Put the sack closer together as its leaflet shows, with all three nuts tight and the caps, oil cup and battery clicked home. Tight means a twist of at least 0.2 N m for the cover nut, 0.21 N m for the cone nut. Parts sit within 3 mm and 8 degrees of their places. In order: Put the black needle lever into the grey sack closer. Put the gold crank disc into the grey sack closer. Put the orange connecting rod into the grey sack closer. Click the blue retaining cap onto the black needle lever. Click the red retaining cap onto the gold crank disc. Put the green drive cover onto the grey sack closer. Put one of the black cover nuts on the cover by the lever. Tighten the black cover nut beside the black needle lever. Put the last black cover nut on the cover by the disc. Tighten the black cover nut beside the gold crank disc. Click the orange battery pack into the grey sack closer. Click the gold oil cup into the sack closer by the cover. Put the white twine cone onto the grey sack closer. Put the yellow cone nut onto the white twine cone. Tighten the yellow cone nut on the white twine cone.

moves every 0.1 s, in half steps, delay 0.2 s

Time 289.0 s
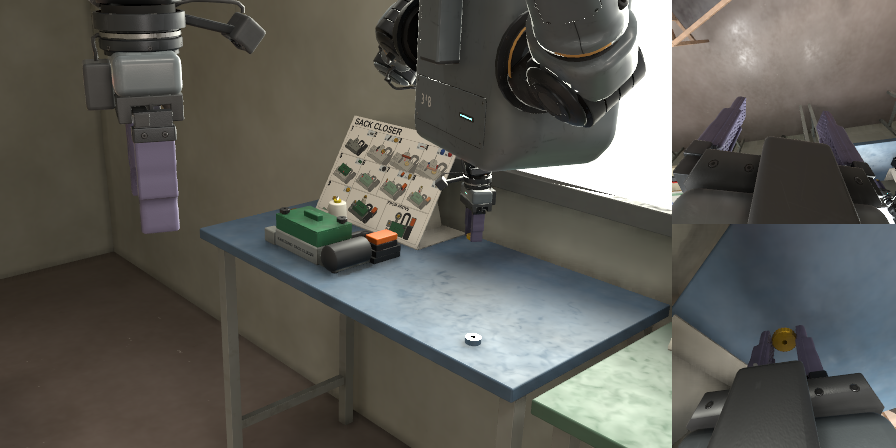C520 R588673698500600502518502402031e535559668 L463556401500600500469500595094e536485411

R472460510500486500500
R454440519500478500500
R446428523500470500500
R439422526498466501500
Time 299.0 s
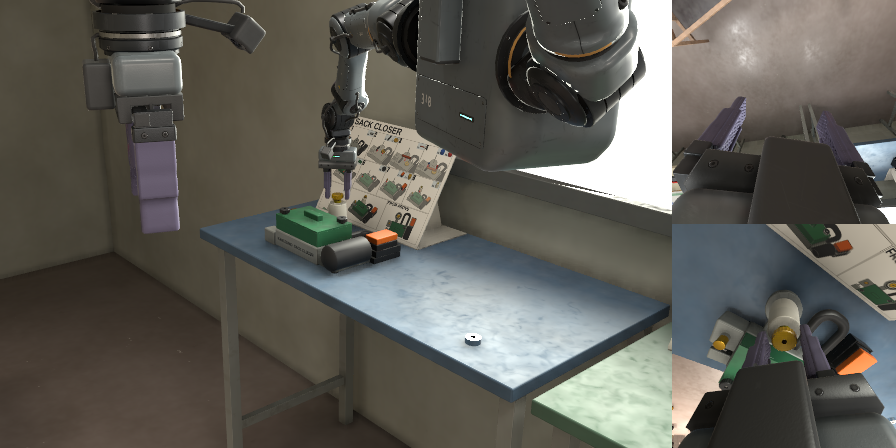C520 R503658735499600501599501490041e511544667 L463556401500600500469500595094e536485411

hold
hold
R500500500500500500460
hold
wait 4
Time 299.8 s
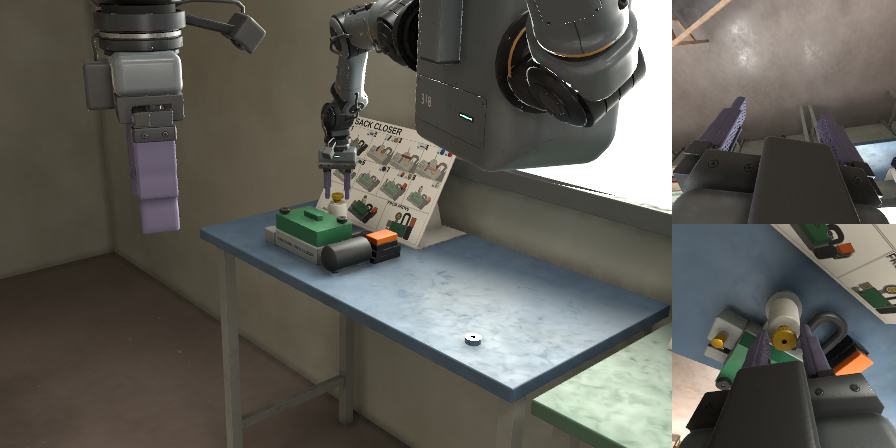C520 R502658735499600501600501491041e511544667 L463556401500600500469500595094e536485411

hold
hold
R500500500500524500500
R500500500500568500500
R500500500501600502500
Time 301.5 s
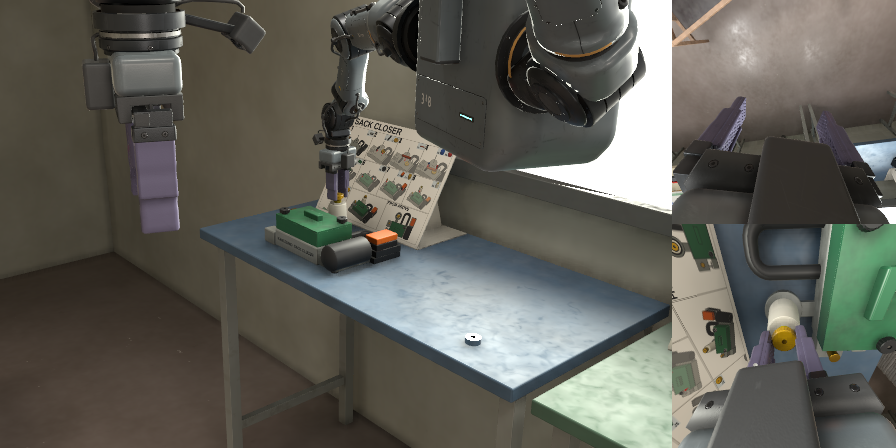C520 R502658733502600500426501433031e511545668 L463556401500600500469500595094e536485411

R502500499502610499500
R500500500500610500500
R500500500500608500500
R500500500500608500500
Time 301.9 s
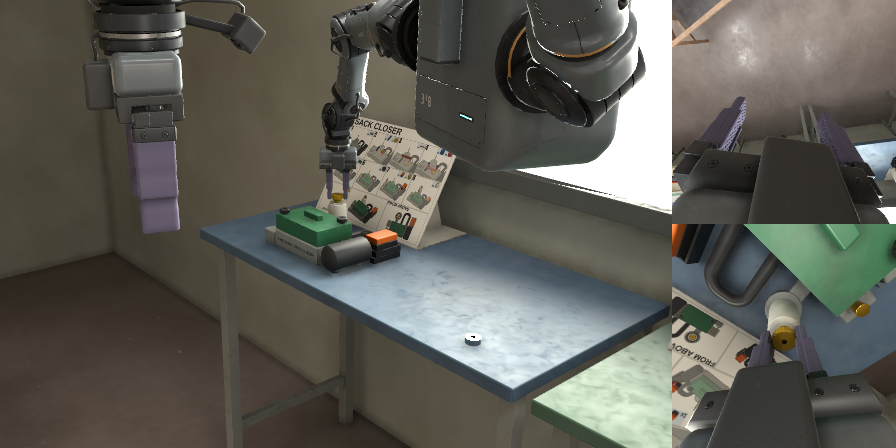C520 R501658733501600500400501510031e511545668 L463556401500600500469500595094e536485411

R500500500500610500500
R500500500499610498500
R500500500500610500500
R500500500500610500500
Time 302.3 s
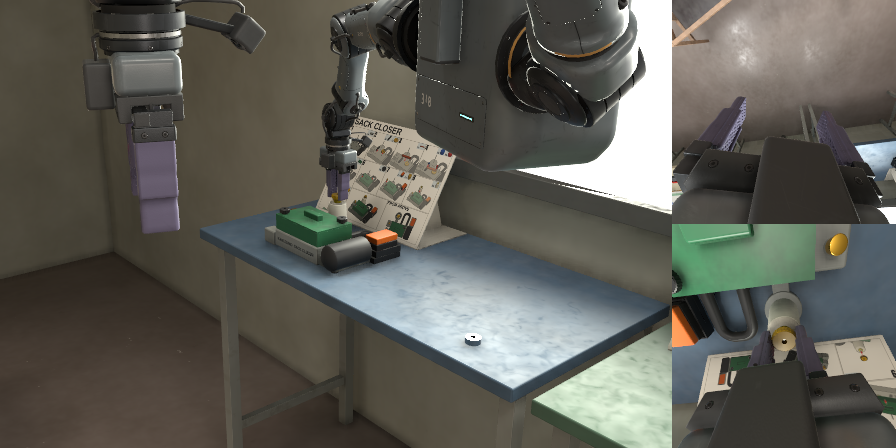C520 R501658734500600499440501580031e511544668 L463556401500600500469500595094e536485411

R500500500500610500500
R500500500500610500500
R500502500500610500500
R500502500500584500500
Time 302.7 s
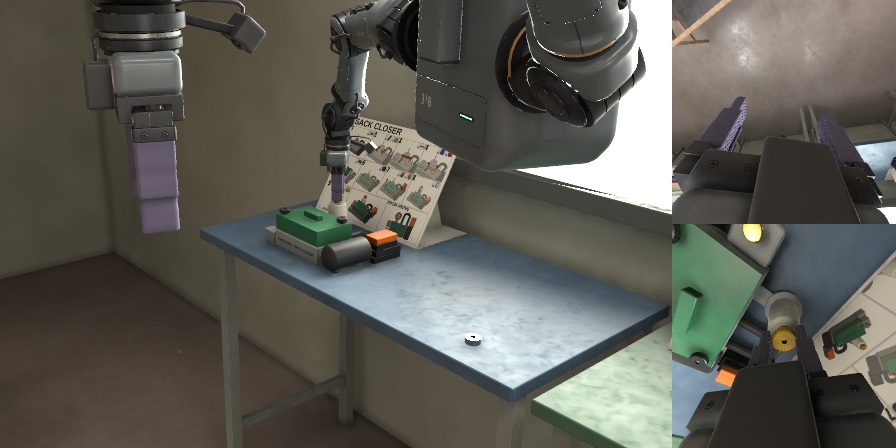C520 R501658735499600499519501598031e511544668 L463556401500600500469500595094e536485411

R500502500500540500500
hold
hold
R500500500500500500514
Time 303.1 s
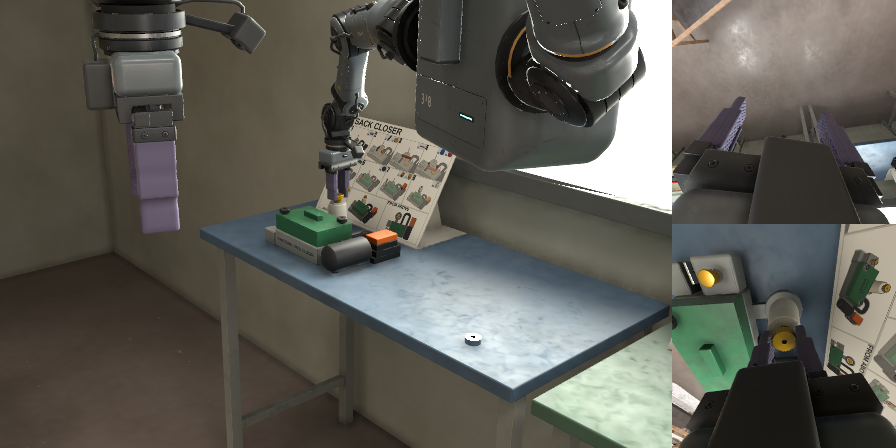C520 R501658735499600499570501571031e511544668 L463556401500600500469500595094e536485411

R500500500500500500510
R500500500500498500500
R498500501500490500500
R498500501500454500500
R500500500500414500500
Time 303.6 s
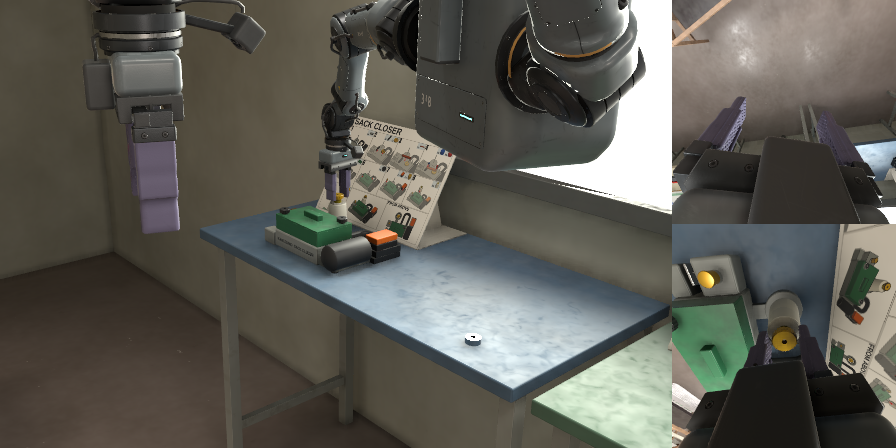C520 R501658735499600499570502572041e511544668 L463556401500600500469500595094e536485411

R502500499500394500500
R502500499500390500500
R500500500500392500500
R500500500500392500500
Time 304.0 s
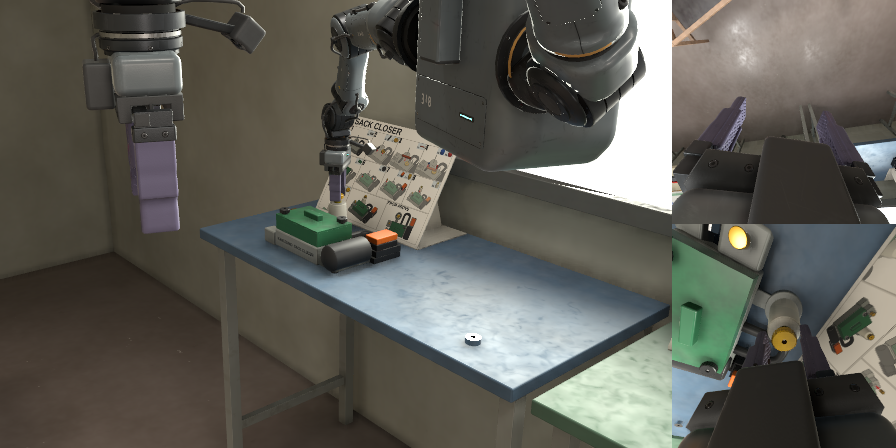C520 R501658735499600498513502599041e511545668 L463556401500600500469500595094e536485411

R501500502500390500500
R501500502500390500500
R500500500500392500500
R500500500500392500500
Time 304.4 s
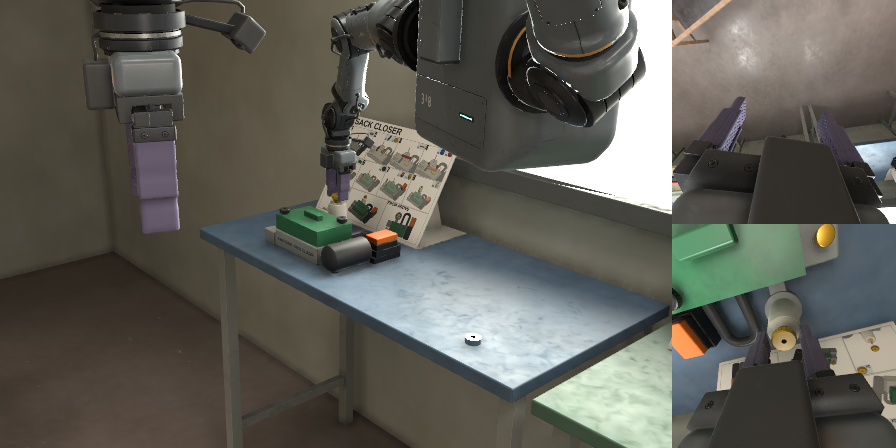C520 R501658734501600498435502576041e511545668 L463556401500600500469500595094e536485411

R500500500500390500500
R500500500500390500500
R500500500500390500500
R500500500500392500500
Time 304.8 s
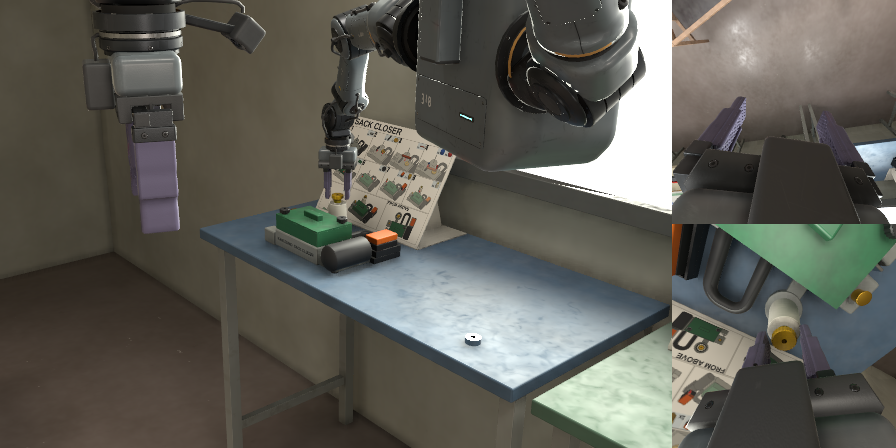C520 R501658733502600499400502504041e511545668 L463556401500600500469500595094e536485411

R499500498500390500500
R500500500500390500500
R500500500500390500500
R500500500500392500500
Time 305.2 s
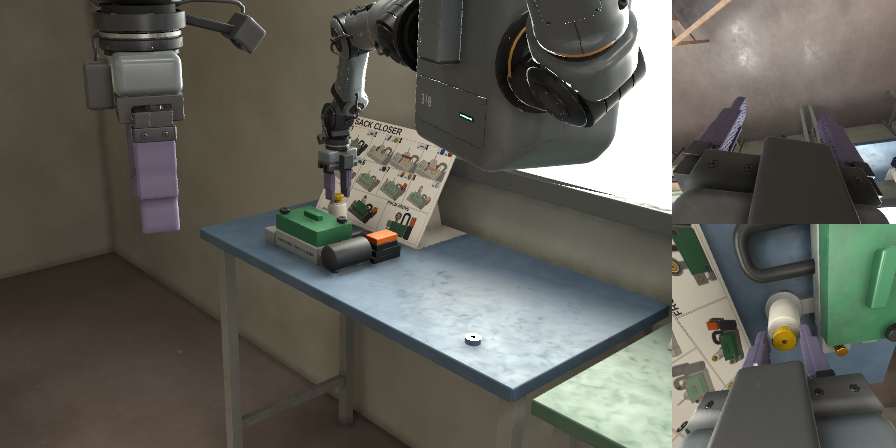C520 R502658733502600501430502429041e511545668 L463556401500600500469500595094e536485411

R500500500500392500500
R500500500500390500500
R500500500500390500500
R500500500500390500500
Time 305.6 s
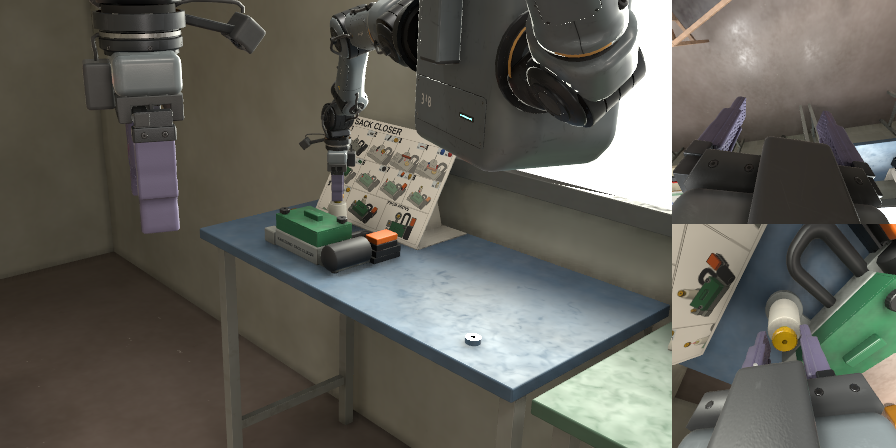C520 R503658734501600502505502400041e511545668 L463556401500600500469500595094e536485411

R500500500498390501500
R500500500498392501500
R500500500500390500500
R499500498500398500500
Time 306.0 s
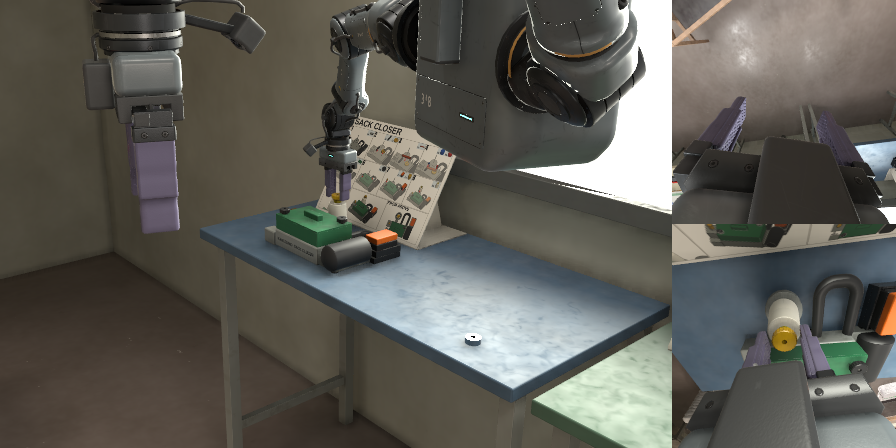C520 R503658735499600501578502437041e511545668 L463556401500600500469500595094e536485411

R500500500500436500500
hold
R500500500
hold
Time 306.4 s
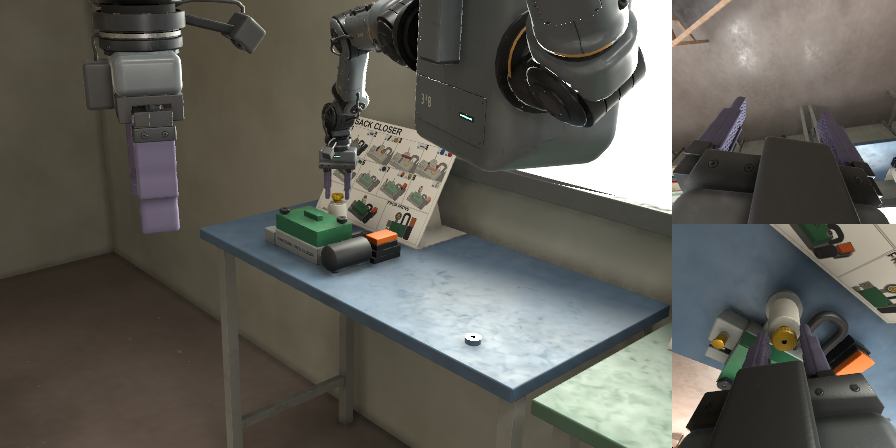C520 R503658735498600501600502491041e511545668 L463556401500600500469500595094e536485411

R498500501500500500460
R500500500
hold
R500500500
hold
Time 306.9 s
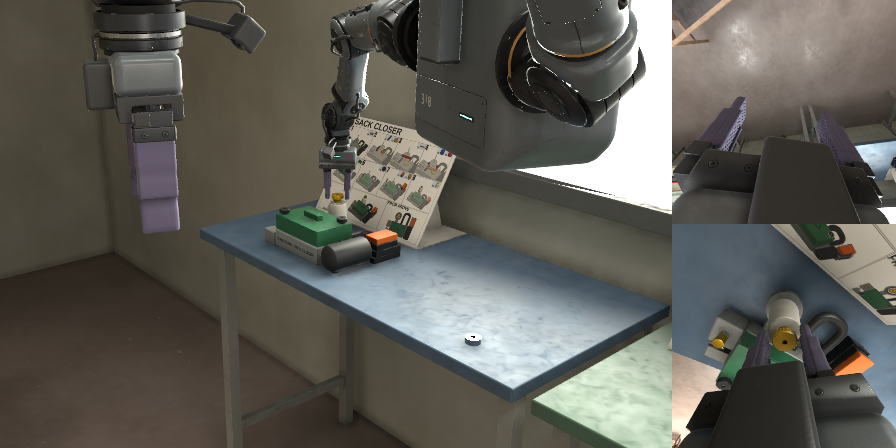C520 R502658735498600500600502491041e511545668 L463556401500600500469500595094e536485411

hold
R500500500500508500500
R500500500500546500500
R500500500500588500500
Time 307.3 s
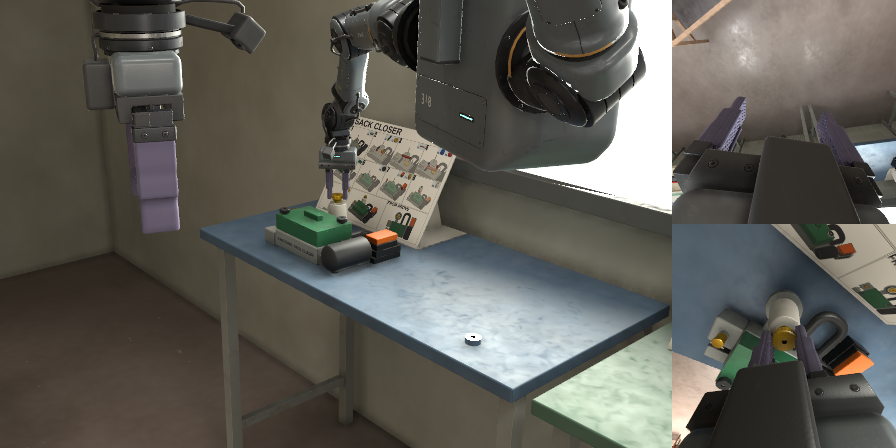C520 R502658735498600500600502491030e511545668 L463556401500600500469500595094e536485411

R500500500500606500500
R500502500500608500500
R500500500500610500500
R500500500500610500500
